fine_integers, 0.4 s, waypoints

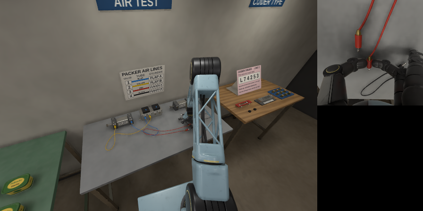R 680 -296 14, 11 -16 -98, 95 31 5, 9, tips 0 -19 158, 30 111 168, 0 14 160, -30 110 168. Base. Camera 22 181 915, 73 -19 -65, -26 -97 0
68020,-29596,1448,17422,23865,-998,920,0,-1895,15787,3034,11059,16836,0,1355,16015,-3034,11028,16833,0,0,0

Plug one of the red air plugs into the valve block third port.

68006,-29593,1665,17443,23884,-1039,0,0,-1659,15693,3034,11328,16605,0,957,15817,-3034,10834,16961,2,0,2
